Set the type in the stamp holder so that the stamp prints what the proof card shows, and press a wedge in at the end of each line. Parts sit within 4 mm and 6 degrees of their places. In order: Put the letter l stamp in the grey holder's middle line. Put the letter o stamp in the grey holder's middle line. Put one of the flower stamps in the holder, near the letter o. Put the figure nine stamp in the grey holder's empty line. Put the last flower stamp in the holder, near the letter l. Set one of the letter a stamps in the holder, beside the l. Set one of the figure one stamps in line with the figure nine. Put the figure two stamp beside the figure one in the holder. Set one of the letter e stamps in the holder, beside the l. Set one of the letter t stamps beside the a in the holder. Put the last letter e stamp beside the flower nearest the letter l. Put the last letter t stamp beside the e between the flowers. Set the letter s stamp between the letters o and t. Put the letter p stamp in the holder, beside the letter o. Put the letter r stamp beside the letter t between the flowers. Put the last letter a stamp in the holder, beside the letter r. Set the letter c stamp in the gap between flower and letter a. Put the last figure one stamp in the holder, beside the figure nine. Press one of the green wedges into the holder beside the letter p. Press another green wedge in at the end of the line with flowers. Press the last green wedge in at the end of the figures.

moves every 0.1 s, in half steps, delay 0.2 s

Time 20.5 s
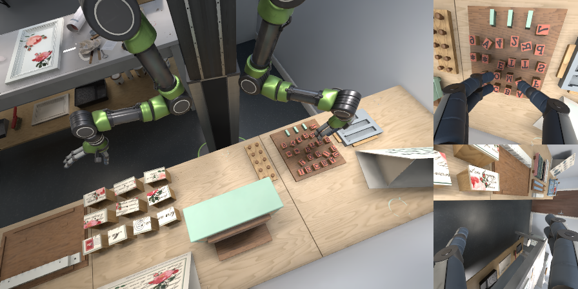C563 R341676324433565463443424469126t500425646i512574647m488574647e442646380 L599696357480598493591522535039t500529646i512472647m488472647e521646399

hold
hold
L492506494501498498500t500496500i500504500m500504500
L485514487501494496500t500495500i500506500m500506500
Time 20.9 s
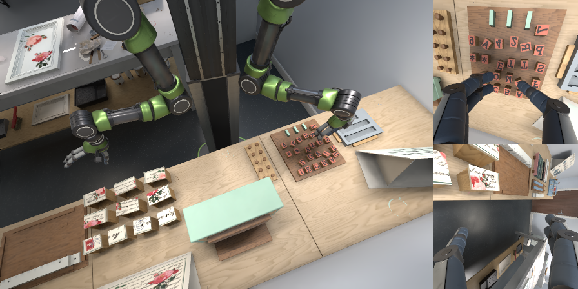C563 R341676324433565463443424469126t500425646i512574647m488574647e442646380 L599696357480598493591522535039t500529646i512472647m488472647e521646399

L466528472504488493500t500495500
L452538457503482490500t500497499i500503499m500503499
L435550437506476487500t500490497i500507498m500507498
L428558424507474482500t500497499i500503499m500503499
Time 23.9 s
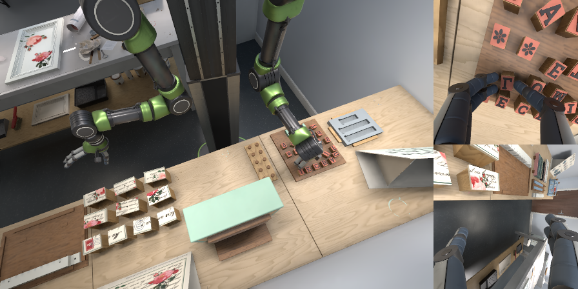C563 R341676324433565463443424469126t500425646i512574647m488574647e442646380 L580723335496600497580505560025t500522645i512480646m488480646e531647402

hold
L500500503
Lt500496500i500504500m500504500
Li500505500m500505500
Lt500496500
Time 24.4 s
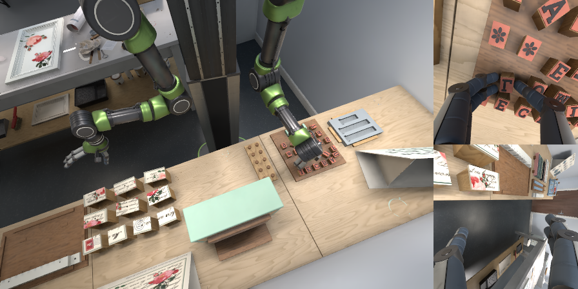C563 R341676324433565463443424469126t500425646i512574647m488574647e442646380 L580724335496600497580505560025t500522645i512480646m488480646e531647402

Lt500501500i500505500m500505500
Lt500497499i500502499m500502499
Lt500494497i500503498m500503498
Lt500490497i500504498m500504498
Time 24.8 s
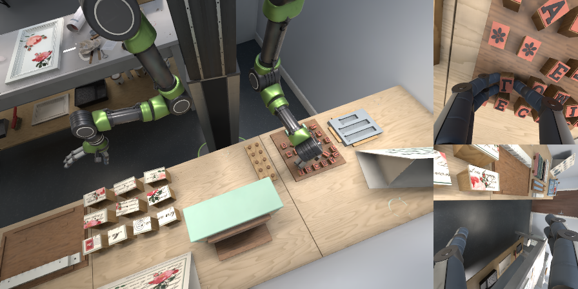C563 R341676324433565463443424469126t500425646i512574647m488574647e442646380 L580724335496600497580505560019t500520645i512484647m488484647e531647402

Li500505498m500505498
Li500506498m500506498
Lt500493498
hold
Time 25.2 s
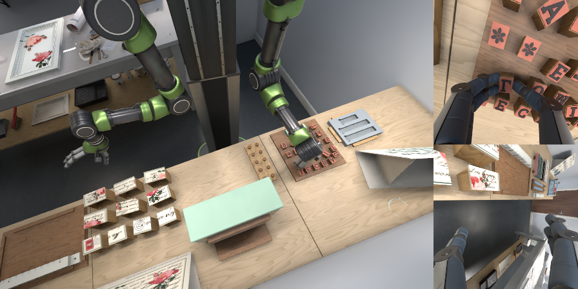C563 R341676324433565463443424469126t500425646i512574647m488574647e442646380 L580724335496600497580505560017t500518645i512483646m488483646e531647402

hold
L500488500
L500476500
L499460502
L500450503
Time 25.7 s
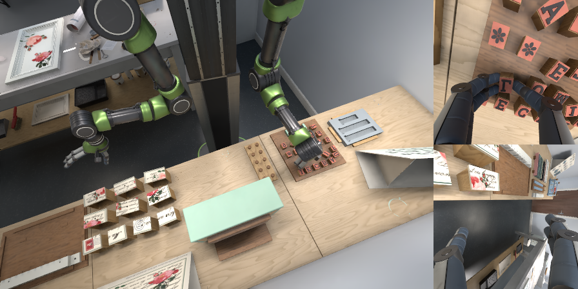C563 R341676324433565463443424469126t500425646i512574647m488574647e442646380 L580722335496600497580505560017t500518645i512483646m488483646e531647402

L505448504
L512454508
L527470518500502500500
L548486530500504500500
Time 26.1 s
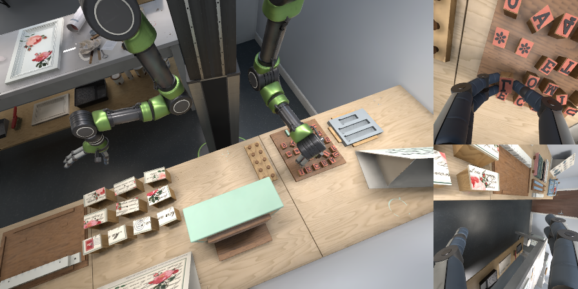C563 R341676324433565463443424469126t500425646i512574647m488574647e442646380 L580715336496600497580505559017t500518645i512483646m488483646e530646404

L573496544500506500500
L594498556500508500500
L608498565501510498500
L614498570501512498500
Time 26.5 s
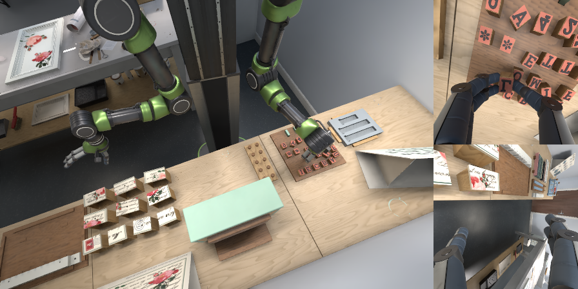C563 R341676324433565463443424469126t500425646i512574647m488574647e442646380 L590714341496600497582505557017t500518645i512483646m488483646e528646403

L617498572501512498500
L618498574501512498500
L617500575501510498500
L616500577501510498500
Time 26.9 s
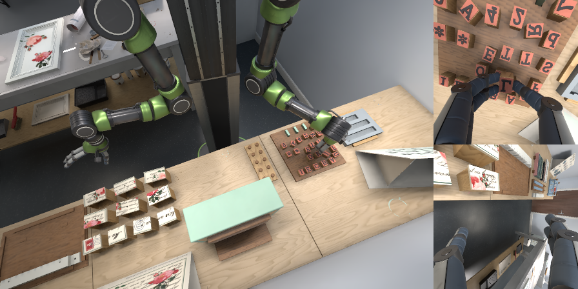C563 R341676324433565463443424469126t500425646i512574647m488574647e442646380 L608713352495600498585506552017t500518645i512483646m488483646e528647397

L614500578501510498500
L617498578501512498500
L619498577501512498500
L620498575501512498500
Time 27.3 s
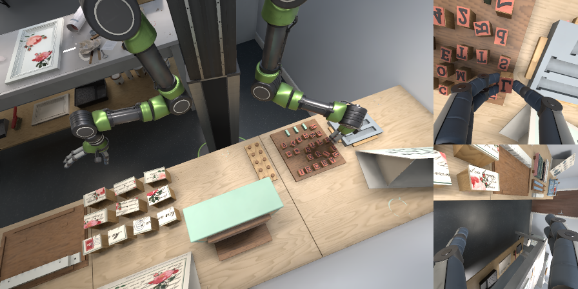C563 R341676324433565463443424469126t500425646i512574647m488574647e442646380 L626714364494600498588506547017t500518645i512483646m488483646e534648391

L621498574503510497500
L622498572503510497500
L624498573501510498500
L620500572501510498500
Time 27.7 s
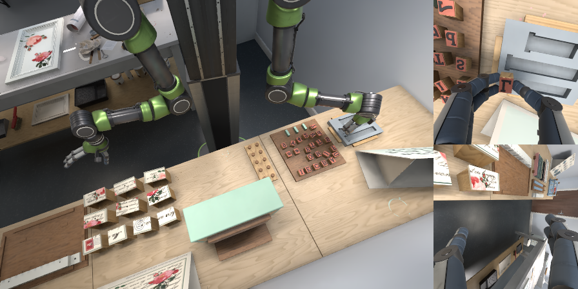C563 R341676324433565463443424469126t500425646i512574647m488574647e442646380 L645714376495600499591505542017t500518645i512483646m488483646e548647387

L608508568500510497500
L590516558500508497500
L566522543500506497500
L545526527501504498500
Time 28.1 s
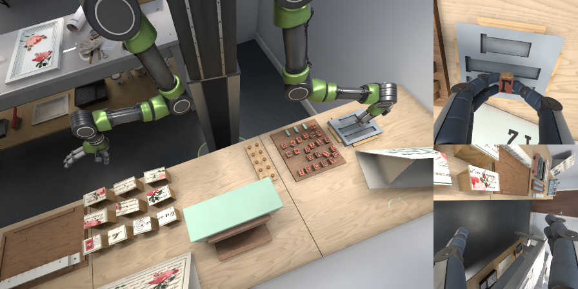C563 R342676324433565463443424469126t500425646i512574647m488574647e442646380 L663715387495600499593505537017t500518645i512483646m488483646e565644387

L524524515
L512518508
L502510504
hold
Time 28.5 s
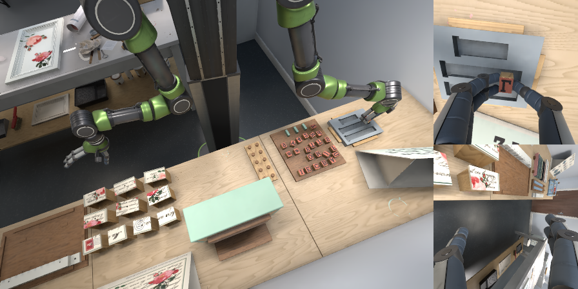C563 R342676324433565463443424469126t500425646i512574647m488574647e442646380 L669719390495600500594505535017t500518645i512483646m488483646e572641388

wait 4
L497498500
hold
hold
L496500499502500501500
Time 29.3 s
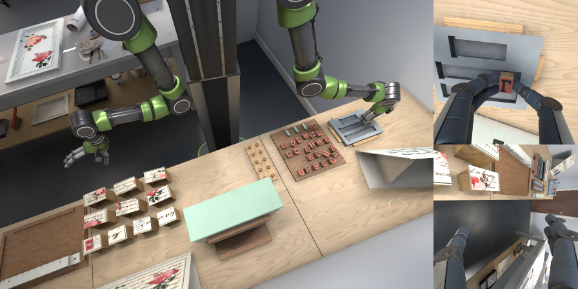C563 R342676324433565463443424469126t500425646i512574647m488574647e442646380 L669720390495600500594504535017t500518645i512483646m488483646e572641388

L491502498506502502500
L488504495512502505500
L490504494513502506500
L494504495515500504500
L498504496510500503500
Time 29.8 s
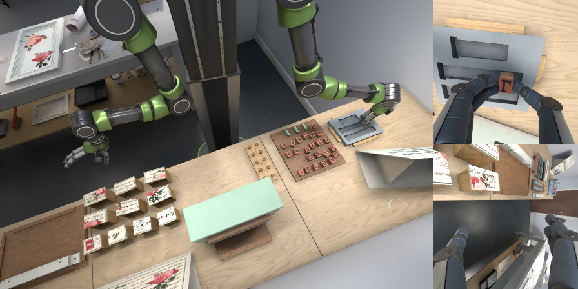C563 R342676324433565463443424469126t500425646i512574647m488574647e442646380 L668720390494600504594505534017t500518645i512483646m488483646e572641387

L498506499
hold
L500502500502500501500
L498500499
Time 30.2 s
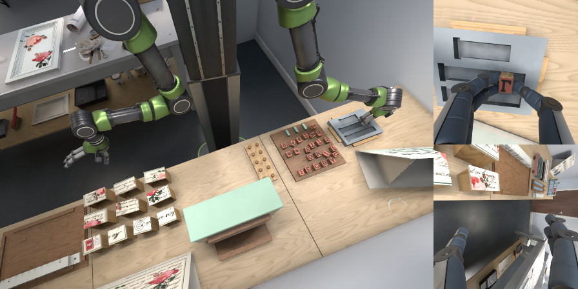C563 R342676324433565463443424469126t500425646i512574647m488574647e442646380 L668721389492599509594505535017t500518645i512483646m488483646e574640386

L498500499500500500500
L497500500497500497500
L499502502493500496500
L496504505490500497500
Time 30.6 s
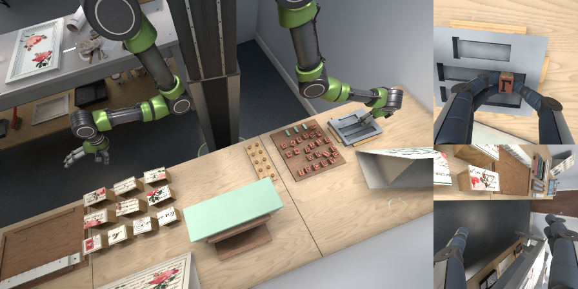C563 R342676324433565463443424469126t500425646i512574647m488574647e442646380 L668722389491599510594505535017t500518645i512483646m488483646e574640386

L498506506488500495500
L498508506488500495500
L496506507488500495500
L496506505
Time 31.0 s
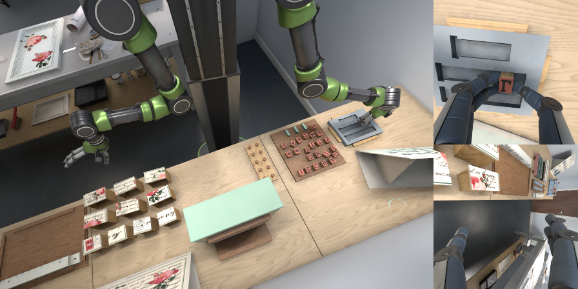C563 R342676324433565463443424469126t500425646i512574647m488574647e442646380 L668723389494600504594505534017t500518645i512483646m488483646e572641387

hold
hold
hold
L499502502
